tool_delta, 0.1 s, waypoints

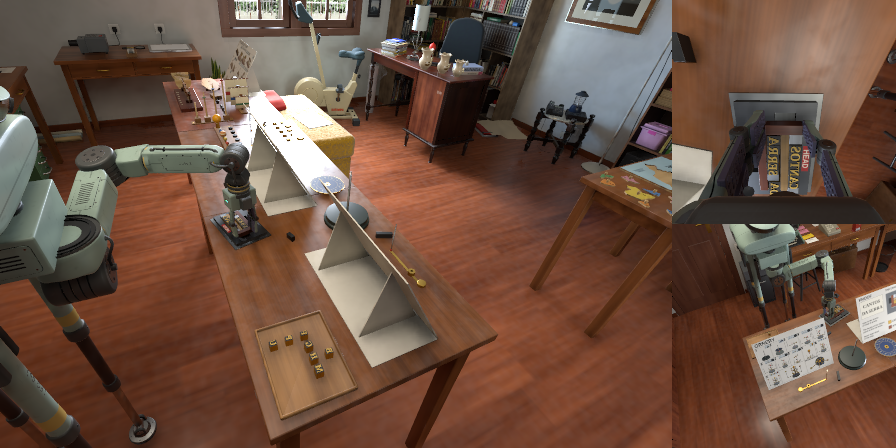R -253 705 886, 0 100 1, -77 1 -64, 47. Base. Camera 746, 4 60 80, 100 -6 0

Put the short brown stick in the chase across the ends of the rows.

R501500499499500501515 B500500500
